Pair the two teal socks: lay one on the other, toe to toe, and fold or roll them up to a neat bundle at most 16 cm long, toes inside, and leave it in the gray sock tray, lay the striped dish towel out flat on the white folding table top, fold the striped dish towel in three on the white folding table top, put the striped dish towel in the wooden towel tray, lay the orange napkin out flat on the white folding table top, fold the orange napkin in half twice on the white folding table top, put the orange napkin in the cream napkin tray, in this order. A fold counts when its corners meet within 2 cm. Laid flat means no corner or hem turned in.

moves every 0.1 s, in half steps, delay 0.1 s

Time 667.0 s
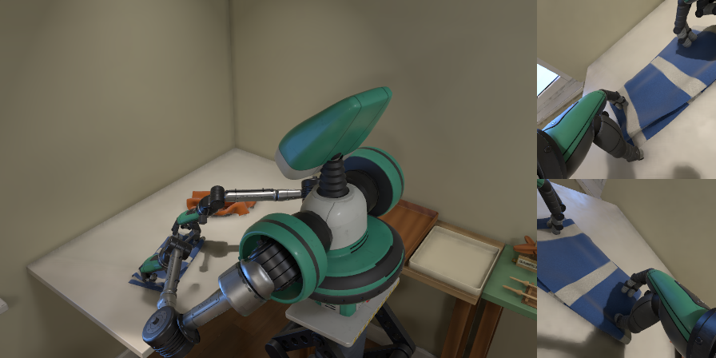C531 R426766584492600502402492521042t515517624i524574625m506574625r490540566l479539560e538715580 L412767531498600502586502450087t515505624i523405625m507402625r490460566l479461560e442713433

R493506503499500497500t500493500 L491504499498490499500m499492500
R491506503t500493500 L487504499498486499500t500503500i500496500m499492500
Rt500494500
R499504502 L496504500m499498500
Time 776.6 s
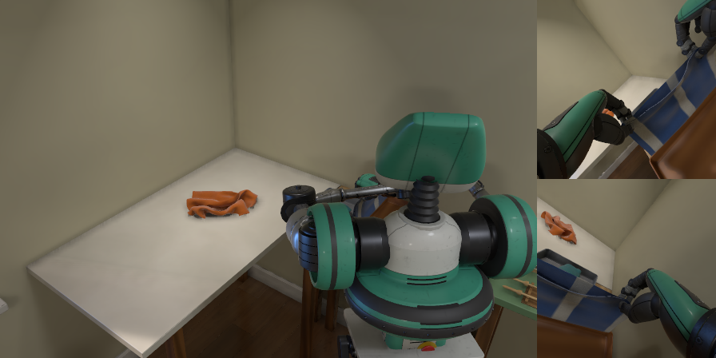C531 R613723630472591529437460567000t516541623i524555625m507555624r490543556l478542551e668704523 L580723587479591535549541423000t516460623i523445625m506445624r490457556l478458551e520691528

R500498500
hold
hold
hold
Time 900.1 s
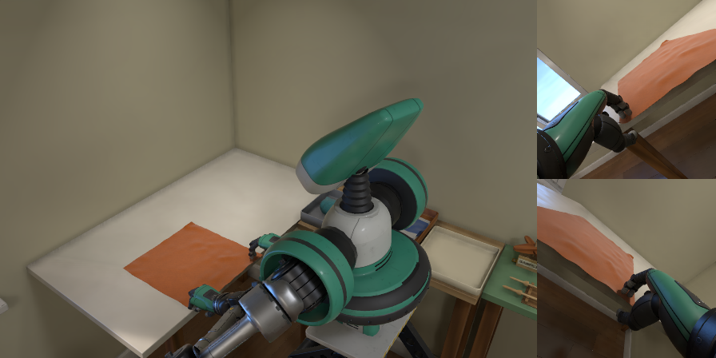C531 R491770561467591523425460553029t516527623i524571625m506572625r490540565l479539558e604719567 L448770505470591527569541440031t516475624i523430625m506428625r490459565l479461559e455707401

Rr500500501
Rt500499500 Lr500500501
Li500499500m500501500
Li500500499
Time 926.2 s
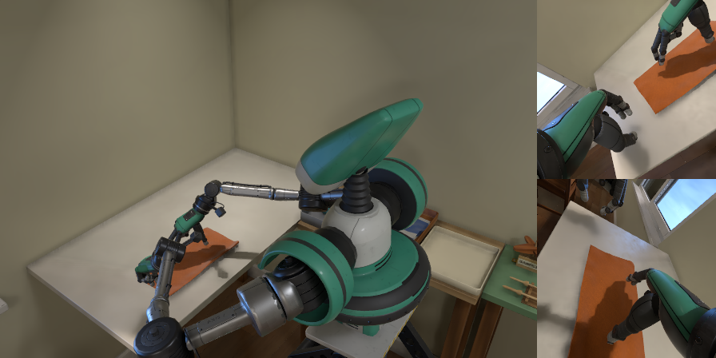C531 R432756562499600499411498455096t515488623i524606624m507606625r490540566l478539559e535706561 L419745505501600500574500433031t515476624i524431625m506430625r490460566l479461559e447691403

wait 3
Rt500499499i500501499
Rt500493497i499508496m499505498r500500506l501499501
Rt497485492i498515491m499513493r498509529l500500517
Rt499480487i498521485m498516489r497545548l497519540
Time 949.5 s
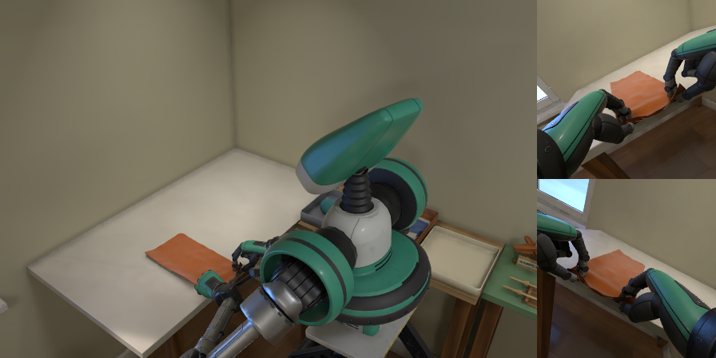C531 R474767546455589495421463549000t517541623i524557625m507556624r490543556l478542551e598730557 L456768522494589546567538436001t516459623i524444625m507442624r490457557l478458552e458714403

hold
Lt500496499
Rm499493498
L499502502
Rm499493497
R500502500t500512495i499493498 Li499503499
Lt500494498m499503499
Lt500493497i499504499m499504499r500500499l501500499
Lt500491496i499505498m499505498
L498502499t501489496i499506498m500506498l500500499
Lt501488496i499506498
Li499506498
hold
R500500500 L500500500t501488495m499507497
R500492500 L500492500
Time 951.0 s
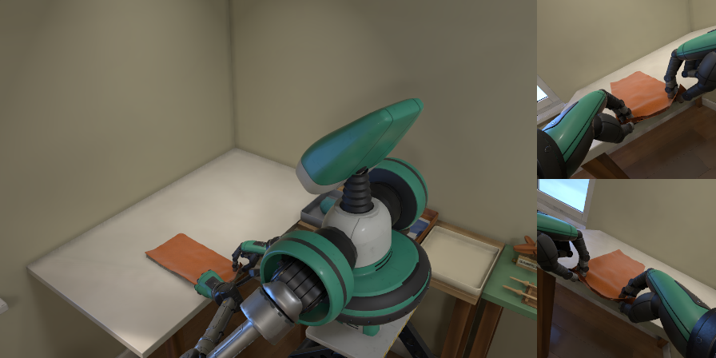C531 R474767546455589495421463549000t517541623i524556625m506556625r490543556l478542551e598730557 L456767522494589546567538436000t516458623i524444625m507443625r490457556l478458551e458714403

R499480502498500499500 L500480500498500499500
R499466502 L500466500497502498500t500493498i499505499m499504499r500499499
R500458500499500497500e493486522 L500456500t500497499i500503499m500502500
R499454502499500497500 L500454500497500498500t500496499r499500500
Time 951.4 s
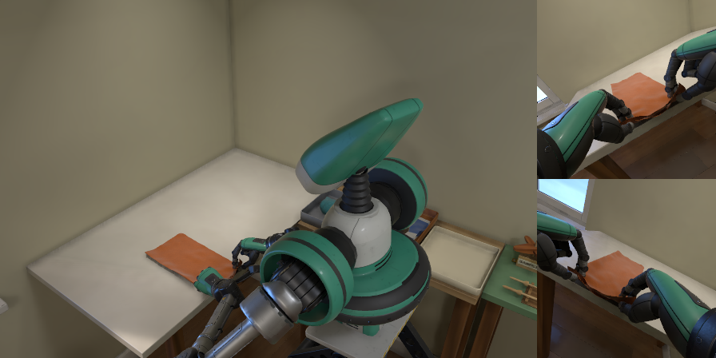C531 R474763546456590495421464550000t516541623i524556625m506556624r490543556l478542551e598729559 L456763522495589545567536435000t516459623i524444625m506444624r490457556l478458551e457712403

R499454502499498497500 L502454501r500501501l501500501e484476502
R500454500498498496500 L502454501498500499500
R500452500 L501454498497502498500
R500452500499498497500 L501454498i499503499
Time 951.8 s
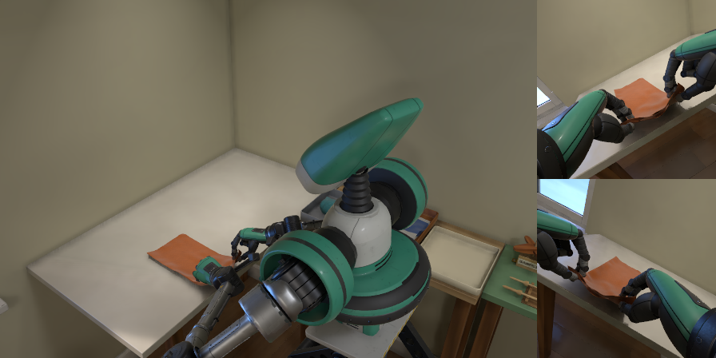C531 R474752546458591493420467549000t516541623i524556625m506555624r490543556l478542551e596725564 L456752522496590543567534434000t516459624i524445625m507443625r490458557l478458552e454707403

R500452500498498496500 L502452501497502498500
R503454499 L502454501498500496500
R503454499498500496500 L503456499496500495500
R503458499498500496500 L501458498495502497500
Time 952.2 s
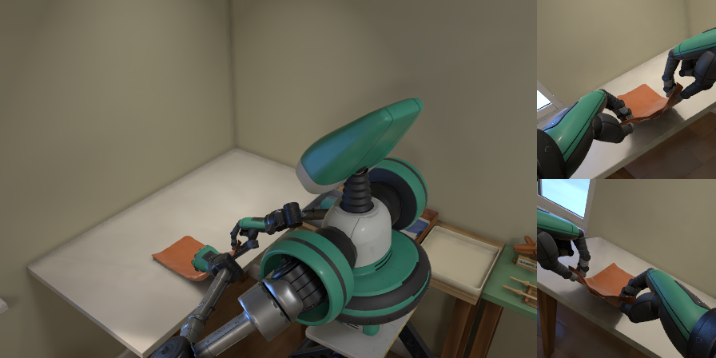C531 R475743546460591492419468549000t516541623i524556625m506555624r490543556l478542551e594723566 L456744522498591541567532433000t516459624i524445625m507443625r490458557l478458552e452704403

R501462498498498496500 L501462498
R500470500 L501472498498502499500
R500478500499500497500 L500478500
R500488500e493492510 L500488500498500499500
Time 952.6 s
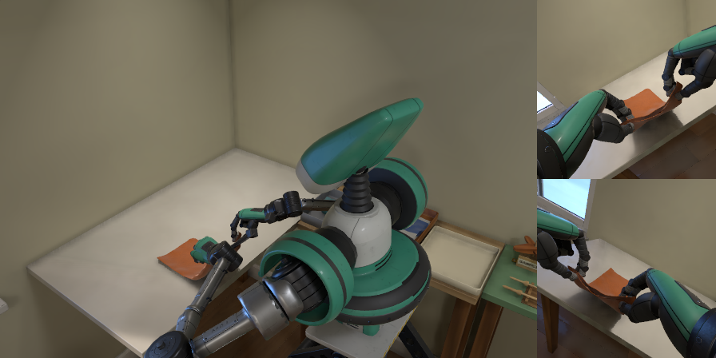C531 R475735546462592491418471549000t516541623i524556625m506555624r490543556l478542551e591722569 L457736522500592539567529432000t516459624i524445625m507443625r490458557l478458552e450701403

hold
hold
hold
hold
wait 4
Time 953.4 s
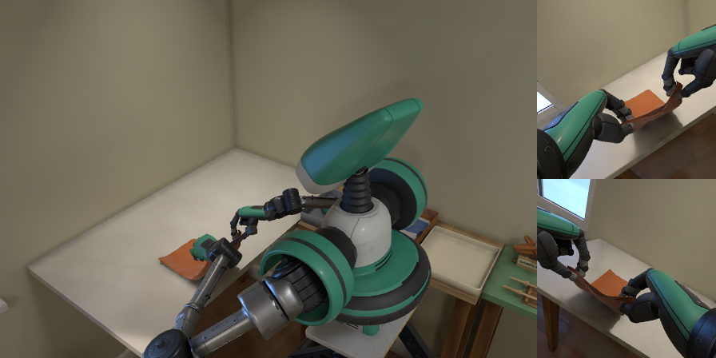C531 R475734546463592491417472549000t516541623i524556625m506555624r490543556l478542551e590721570 L457734522500592538567528432000t516459624i524445625m507443625r490458557l478458552e450700404

hold
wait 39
R493498507498498499500 L493496507
R483494515 L483492515499500497500e490492515
R473492523498498496500 L474492526496502495500
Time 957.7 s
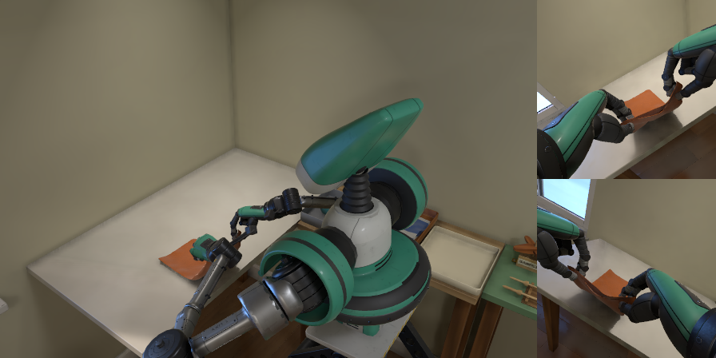C531 R474734547464593490417473549000t516541623i524556625m506555624r490543556l478542551e588720570 L455734523500592538567528432000t516459624i524445625m507443625r490458557l478458552e449699405

R467494529497498493500 L466494530496502495500
R463494531497498493500 L463494531496502495500
R464498529498498496500 L464498529495502497500
R466500530497498493500 L466500530495502497500t500494498m499503498
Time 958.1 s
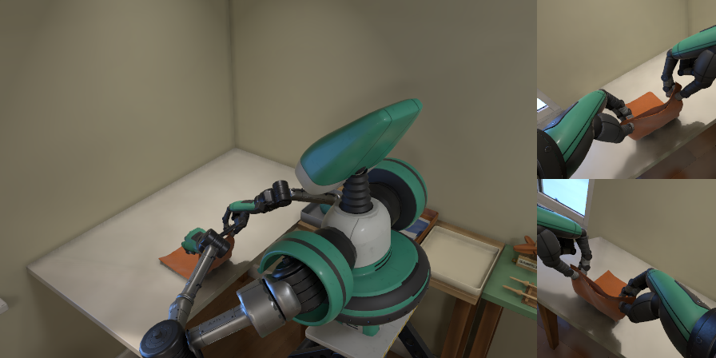C531 R468733552467594488415477548000t516541623i524556625m506555624r490543556l478542551e583720572 L449733528504593536567524430000t516459624i524445625m507443625r490458557l478458552e447699410

R466502530497498493500 L465502532494502494500t500495498
R466504530497498493500 L463502531494502494500t500494498
R466506530495498492500 L463504531493502496500t500495498
R466506530495498492500 L463506531493502496500m500502499e493490536
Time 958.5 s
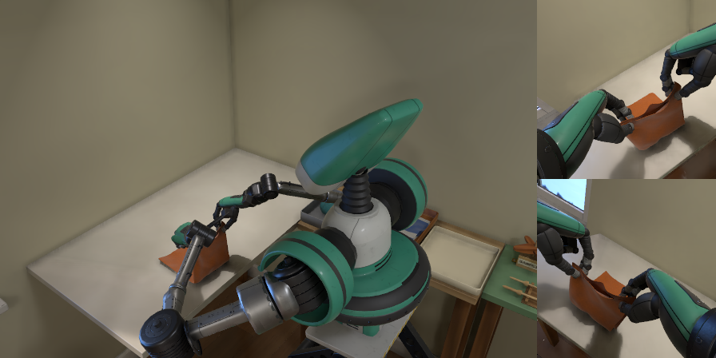C531 R460734559472595485413482547000t516541623i524556625m506555624r490543556l478542551e575718572 L442734535509595531567518428000t516459624i524445625m506444625r490458557l478458552e446699417

R467508529497498493500 L465508532493502496500t500494498m500503499
R467510529499498494500 L466510530495500497500
R468514527497498493500 L467514529496500495500t500492498i499504499
R468516527496498495500 L468518527496502495500t501491497m500504499r500499499l500500499
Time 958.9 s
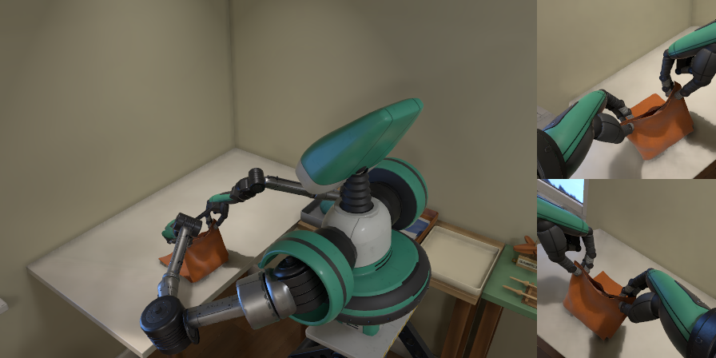C531 R452736566479596482412489545000t516541623i524556625m506555624r490543556l478542551e565716572 L433736542513596526567511426000t515460624i524445625m506444625r490458557l478458552e444697427

R468522527498500496500 L469520525495502497500t501489496i499505498m500505498
R469524525499500494500 L469524525495502497500t501491497
R472524525499498494500 L471526526495502497500t501489496
R472528525498498496500 L472528525497500498500t501491497
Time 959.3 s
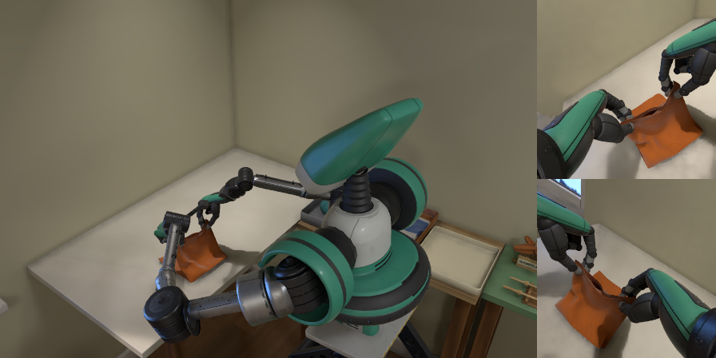C531 R446740571483596479411494545000t516541623i524556625m506555624r490543556l478542551e560715571 L427740547516596522565506425000t516459624i523445625m506444625r490457556l478458551e445698433

R473530523498500496500 L473528523497500498500t501489496
R474532521499500494500 L474532521495502497500t501488495i499506498m500506497
R476532523499498494500 L475532520495502497500t501486495i499507498
R478532519496498495500 L478532519495500497500
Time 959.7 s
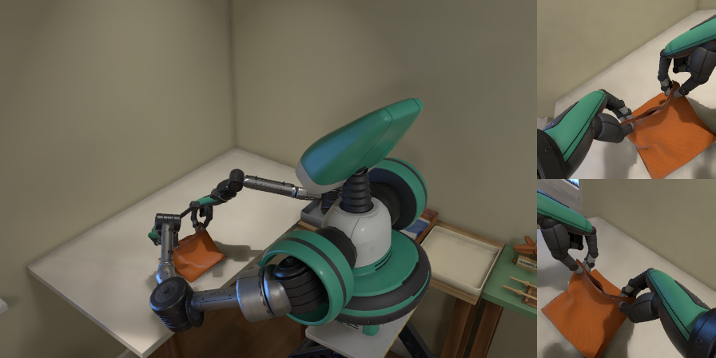C531 R440747576487597477410498544000t516541623i524556625m506555624r490543556l478542551e553714569 L421747552519596518565502424000t516459624i524445625m506444625r490457556l478458551e446699442

R480528516498500496500 L482528517498500496500
R486522510498500496500 L488522511498502496500m499507497
R493516507499500497500 L491516506t500488496i498506498m499506498
R497508505 L495508504t500490496i498505498m499505498
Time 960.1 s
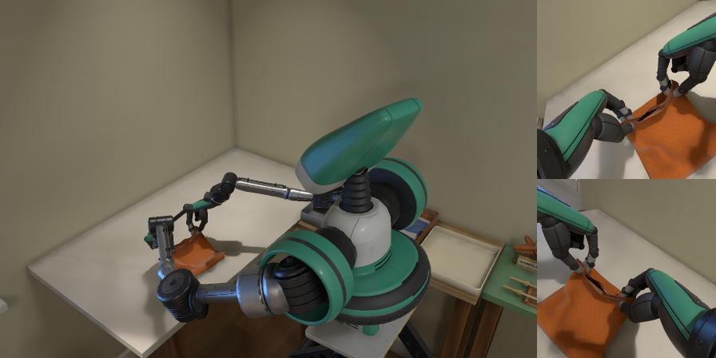C531 R436754579492596475410503543000t516541623i524556625m506555624r490543556l478542551e546712566 L417754556523596515564497423000t516459624i524445625m507444625r490457556l478458551e449700450

R499502502 Lt500494498i499503499m500503499
hold
Lr500500501l500500501
hold
hold
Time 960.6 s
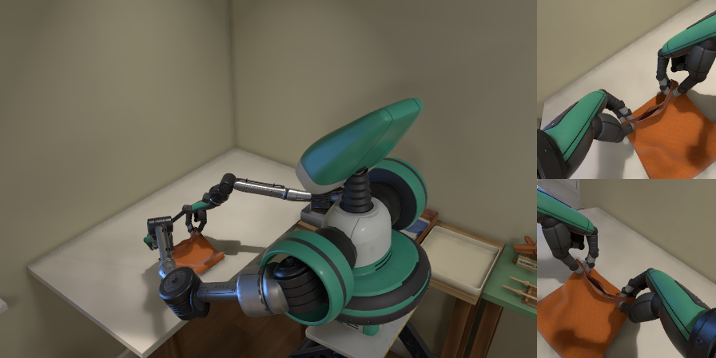C531 R436755580492596475410503543000t516541623i524556625m506555624r490543556l478542551e545712566 L417754556523596515564497423000t516459624i523445625m507444625r490457556l478458551e449700450

hold
L500498500
Lr500501500
hold
L501498498
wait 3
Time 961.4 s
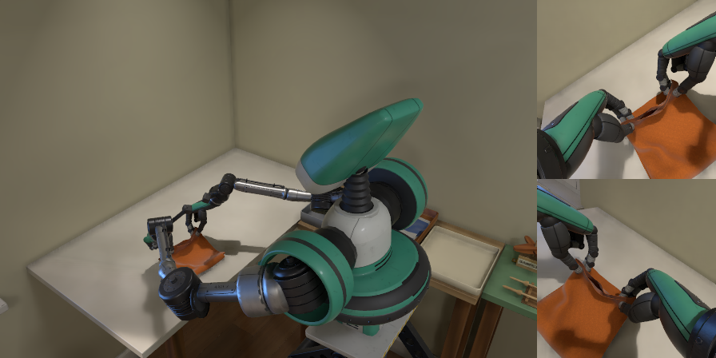C531 R436755580492596475410503543000t516541623i524556625m506555624r490543556l478542551e545712566 L417754556523596515564497423000t516459624i524445625m507444625r490458557l478458552e449700450

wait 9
R499502502499500497500 L496502502497500498500
R495506504498500496500 L494506506
R491512506499500494500 L492510509495500497500
R489516510497500493500 L489516510493500496500
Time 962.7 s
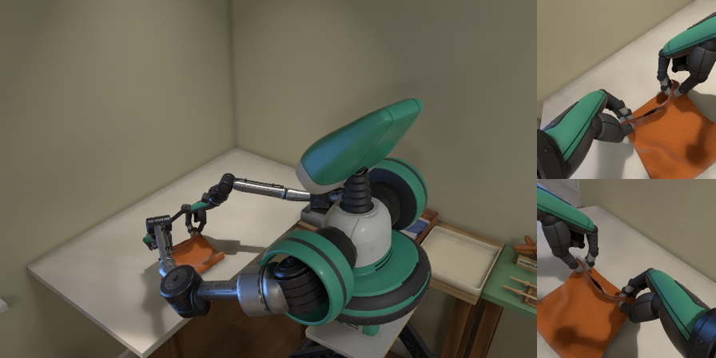C531 R435756580494596474410506543000t516541623i524556625m506555624r490543556l478542551e543710565 L416755557524596513564495423000t516459624i524445625m507444625r490458557l478458552e450700454

R491516511497500493500 L486516510493500496500
R492516509497500493500 L487516508493500496500
R491514506497500493500 L488514507493500496500t500493498i499504499l501500500
R493514507497500493500 L491514506495498497500
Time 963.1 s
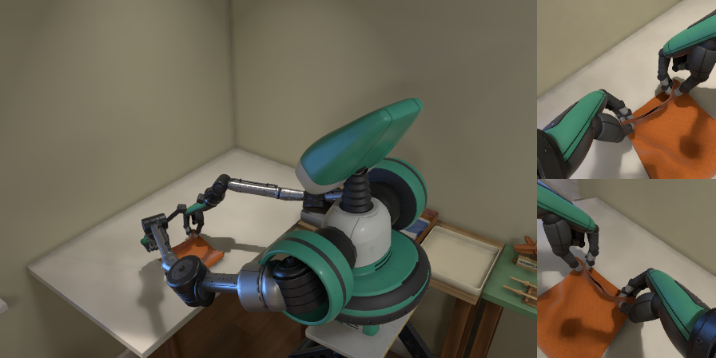C531 R433759582498596472410511543000t516541623i524556625m506555624r490543556l478542551e538708563 L414759558527596509563489423000t516459624i524445625m507444625r490458557l478458552e453699460

R494510506496500495500 L493512503497498498500
R496506502 L494508501498500496500
R499502502
hold
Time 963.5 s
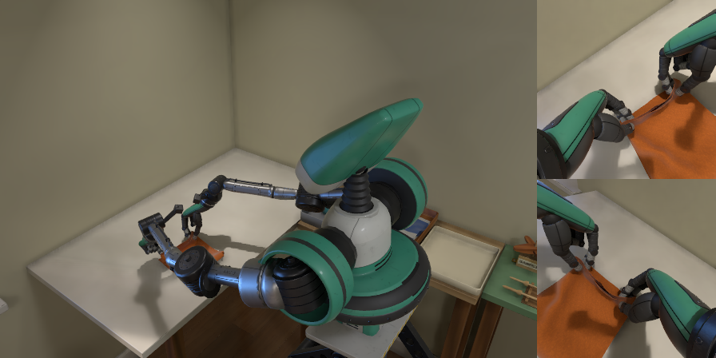C531 R432762583502595469411515542000t516541623i524556625m506555624r490543556l478542551e533704560 L412761559530595506563485424000t516460624i523445626m507444625r490458557l478458552e456697467

hold
hold
hold
R504500498 L504500498 B501500500
R509500494 L509500494 B504500500
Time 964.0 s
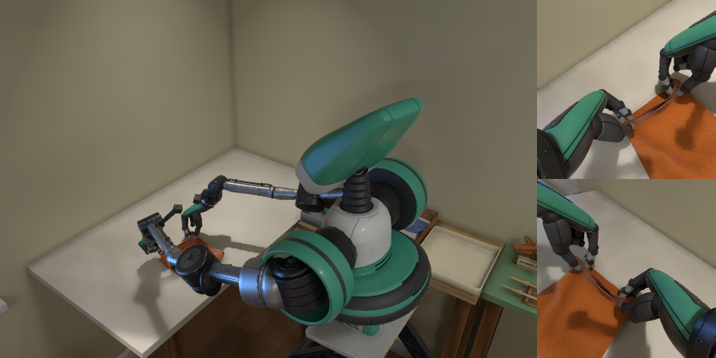C531 R432762583502595470411515542000t516541623i524556625m506555624r490543556l478542551e533704560 L412761559531595506563484424000t516460624i523445626m507444625r490458557l478458552e457697468

R514500490 L512500489 B508500500
R515500488 L515500488 B510500500
R518502488 L519502486t500492497m499504498 B512500500
R520500484 L523500484e482504462 B514500500
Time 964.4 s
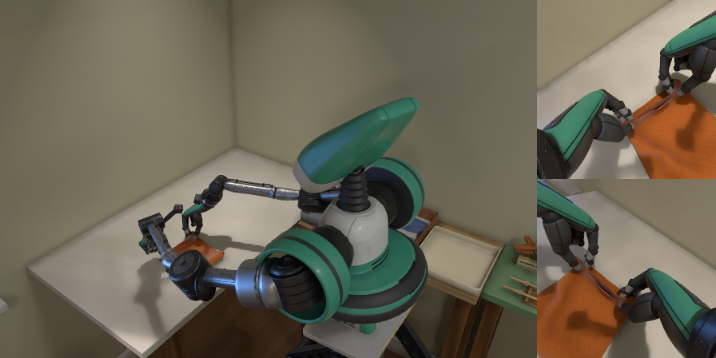C531 R432762583501595470411515542000t516541623i524556625m506555624r490543556l478542551e535708564 L412761559530595506563485424000t516460624i523445626m507444625r490458557l478458552e452699464

R522500481 L524498482 B514500500
R523500484e527510513 L521500483t500491497i499505498r499499499 B513500500
R521498485 L520500484t500492498 B512500500
R516498486498500499500 L516498486t500493498i500504499m500503499 B511500500
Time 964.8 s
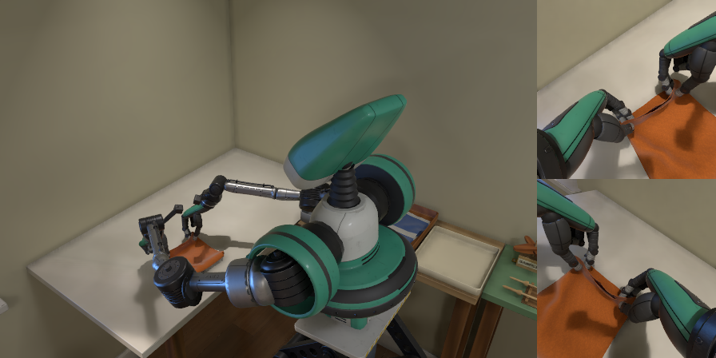C531 R432762583502595470411515542000t516541623i524556625m506555624r490543556l478542551e537712570 L412761559530595506563485424000t516460624i523445626m506444625r490458557l478458552e444700459

R512502489 L512500489 B508500500
R506498494 L506498494r500500501 B504500500
L504498498
hold
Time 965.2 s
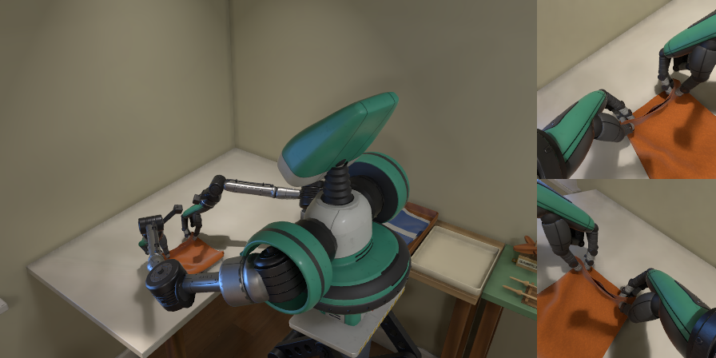C531 R432762583502595469411516542000t516541623i524556625m506555624r490543556l478542551e537713573 L412762559531595506563484424000t516460624i524446626m506444625r490457557l478458552e440701458

R503498499 Lm500504498
hold
hold
hold
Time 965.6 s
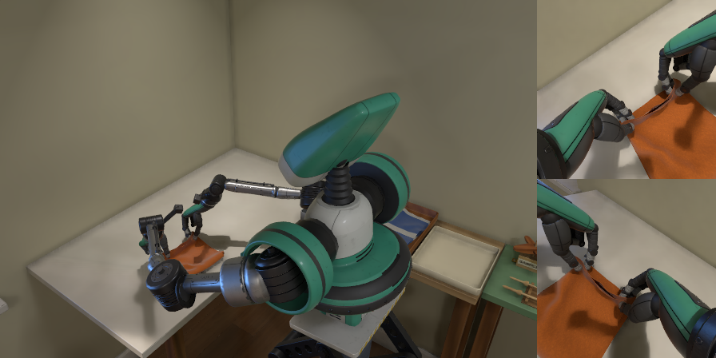C531 R432762583502595469411516542000t516541623i524556625m506555624r490543556l478542551e537713573 L412761559531595506563484424000t516460624i524446626m506444625r490457557l478458552e440701458

hold
R499502502498504499500 L497502501499496497500
R497506505495506497500 L496506502499494494500
R496506507493506496500 L495508504500494493500
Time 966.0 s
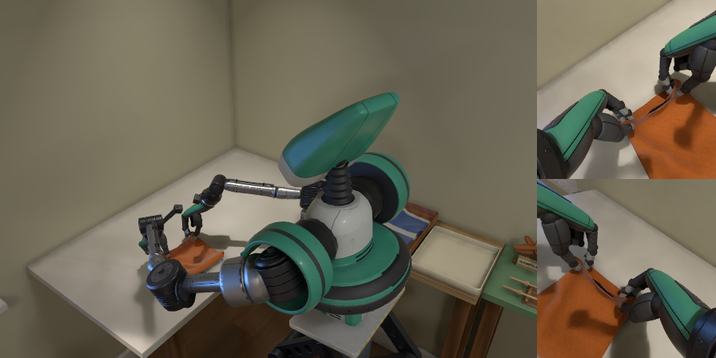C531 R432762583502595469411516543000t516541623i524556625m506555624r490543556l478542551e537713573 L412761559531595506564484425000t516460624i524446626m506444625r490457557l478458552e440701458

R496506507494508498500 L493508503500492493500
R496506507494508498500 L492506502499492494500
R497506505495508497500 L494506501499494494500
L497504501498496496500
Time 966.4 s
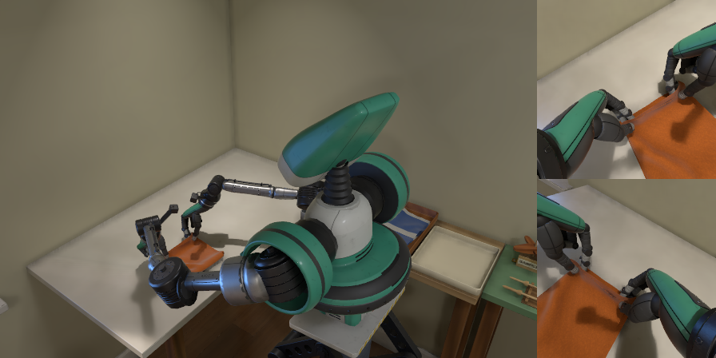C531 R431764584502593464414520547000t516541623i524556625m506555624r490543556l478542551e534712572 L411763560536593508567480428000t516460624i524446626m506444625r490457557l478458552e441701461

hold
R500500500
L500498500
hold
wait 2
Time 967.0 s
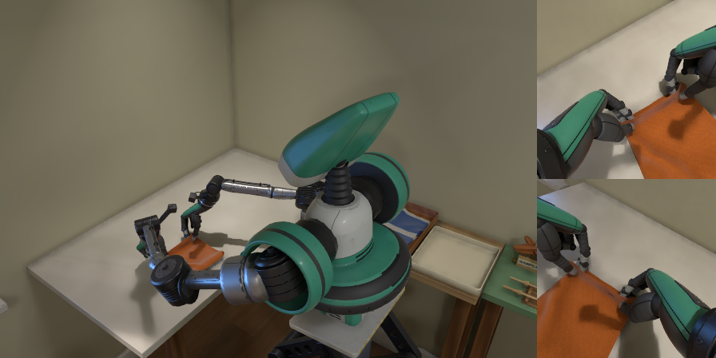C531 R431764585502593463415522549000t516541623i524556625m506555624r490543556l478542551e533712571 L410764560537593507568478430000t516460624i524446626m506444625r490457557l478458552e442701462

R499500502 L499498502
hold
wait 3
R502496501t500510497i499495498m500496498l500500501 L500498500t500495498i499502499m500502499r500501501l500501501
Rt499498500i499504500m500504500r500498504l501498502 L500496500t499505500i500494500m500495500r500500502l500500502
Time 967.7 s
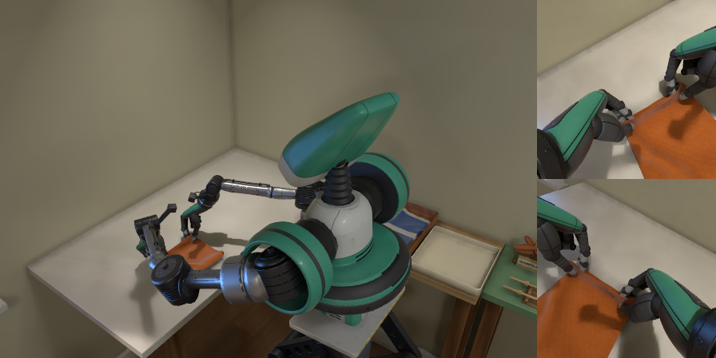C531 R431764585502593463415522549000t516541623i524556625m506555624r490543556l478542551e533711571 L410764560537593507568478430000t516460624i524446626m506444625r490457557l478458552e442701463

R500496500t499485501i500513500m500514501r500497508l500499504 Lt499515500i500485500m500486500r500502506l500501504
R499496502t499480501i500515500m500516501r500498506l500498505 L497496501t499519500i500484499m500484500r500501503l501502506
R496496502i500512500m500513501 L496496502i500488499r500501502
R492496505i500506500r500500502l500500502 L494496506i500494500r500500502
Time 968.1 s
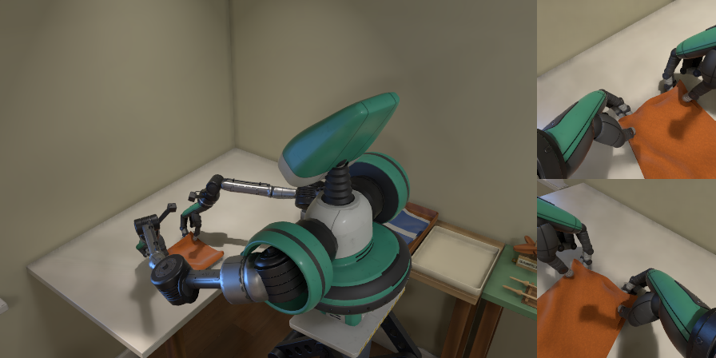C531 R431764585502593463415522549022t515530624i524567625m506567625r490540562l478540555e533711571 L410763560537593507568478430023t515471624i524433626m506432625r490459562l478460556e442701463

R490498508r500500502l501500502 L490498508l500500502
R489500510r500500502 L487500508r500500502
R488500507r500500502l500500502 L488500507r500500502
R490498508l500500502 L493500507
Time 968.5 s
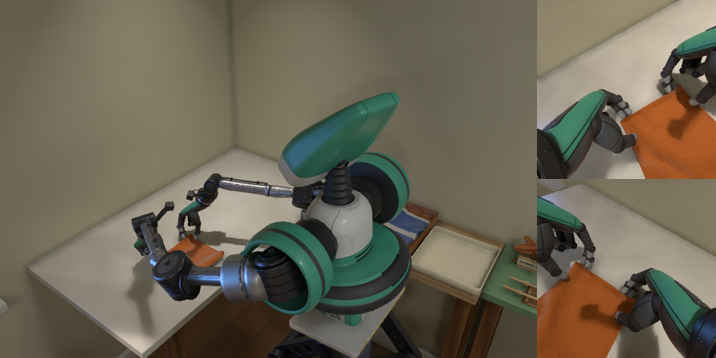C531 R429763587502593463415522549036t515521624i524572625m506573626r490540565l479539558e530709570 L408763562537592507568478430036t515479624i524427626m507427625r490459564l479461559e443700466

L495498504
L499498502r500501501
hold
hold
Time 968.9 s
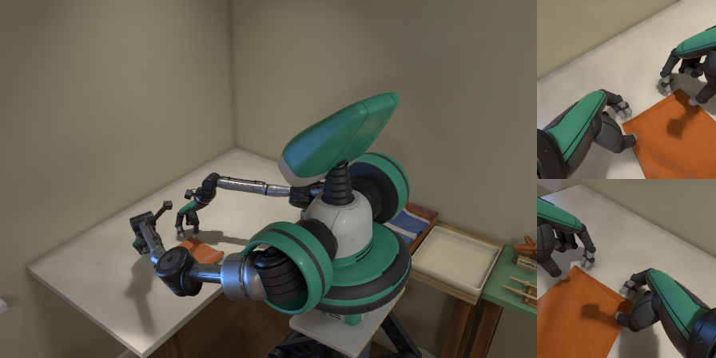C531 R427763588502593463415522549037t515521624i524573625m506573626r490540566l479539560e528708570 L407763563537592507568478430037t515479624i524427626m507427625r490460566l479461560e444699468

R498484499502500501500t500494500i500506500m500506500 L500484500502500501500t500506500i500494500m500494500
R498470499503498502500t500490500i500510500m500510500 L501470498505500503500t500510500i500490500m500490500
R504462498506496502500 L505464496505500503500
R512464493509496501500t500494500 L508466491505502503500m500495500
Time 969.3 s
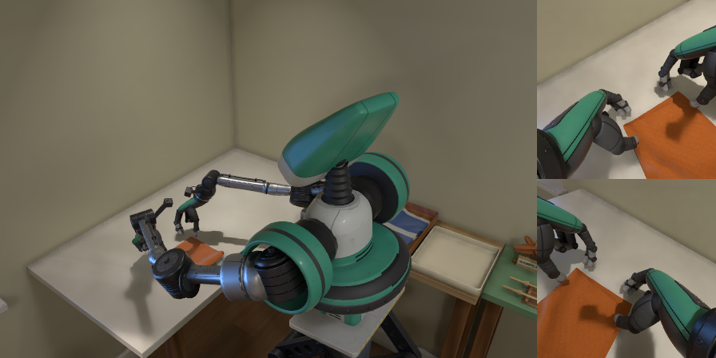C531 R427758588502594465414520548053t515513624i524581625m506581626r490540566l479539560e530708571 L407758563536593509568481429053t515487624i524419626m507419625r490460566l479461560e442699464

R526470486512494500500i500502500 L521470483505504503500
R543478478511492498500 L536478471504504500500
R552484474511492498500 L546486463503504499500e482504436
R553490473509492497500 L548490462503506499500
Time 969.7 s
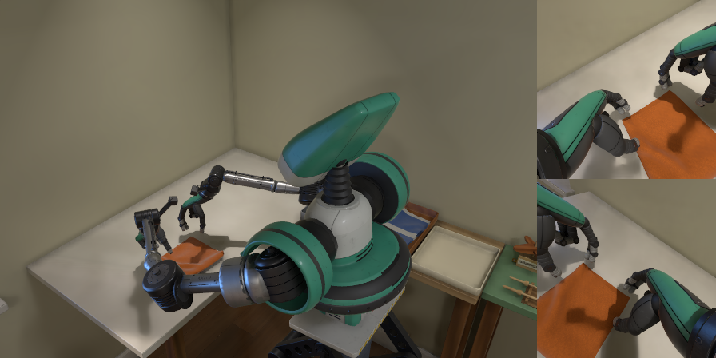C531 R434754585503596473413516546057t515511624i524583625m506583626r490540566l479539560e537710575 L412753558534593512567485427056t515489624i524418626m507417625r490460566l479461560e439699456

R552494474508492495500 L547496464503506499500
R549498477507492497500 L543500466
R546500477506494499500 L541500467501504498500
R545502474504494498500e542502513 L541500467501506498500
